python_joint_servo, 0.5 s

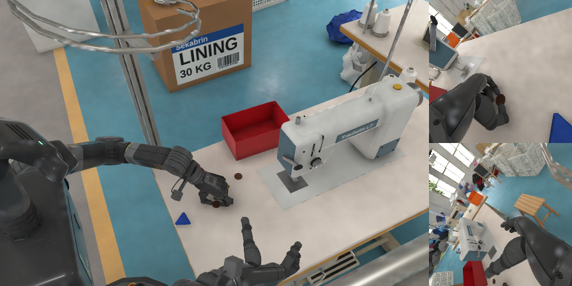R joints 51 50 -12 141 -132 90 -41, 474 -195 1080, 61 76 -24, 66 -65 -39, 96, tips 15 -12 123, 21 106 124, 4 106 125, -13 107 122, -28 104 102. L joints 41 37 -44 116 40 -74 19, 470 108 755, 1 0 -100, -82 57 -1, 12, tips 17 -27 105, 18 -66 106, 6 -43 68, -10 -40 60, -21 -40 54. Torso joints 205. Camera 276 -457 1726, 23 63 -75, 91 -41 -6
right.servo_j([0.888, 0.876, -0.210, 2.462, -2.299, 1.569, -0.716])
right.gripper.move(0.096)
right.move_thumb(0.015, -0.012, 0.123)
right.move_index(0.021, 0.106, 0.124)
right.move_middle(0.004, 0.106, 0.125)
right.move_ring(-0.013, 0.107, 0.122)
right.move_little(-0.028, 0.104, 0.102)
left.servo_j([0.715, 0.638, -0.774, 2.026, 0.690, -1.292, 0.332])
left.gripper.move(0.012)
left.move_thumb(0.017, -0.027, 0.105)
left.move_index(0.018, -0.066, 0.106)
left.move_middle(0.006, -0.043, 0.068)
left.move_ring(-0.010, -0.040, 0.060)
left.move_little(-0.021, -0.040, 0.054)
torso.move(0.205)

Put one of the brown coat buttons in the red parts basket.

left.servo_j([0.726, 0.639, -0.769, 2.035, 0.700, -1.308, 0.337])
left.gripper.move(0.000)
left.move_thumb(0.018, -0.031, 0.105)
left.move_index(0.018, -0.063, 0.106)
left.move_middle(0.006, -0.044, 0.064)
left.move_ring(-0.010, -0.042, 0.057)
left.move_little(-0.021, -0.041, 0.052)
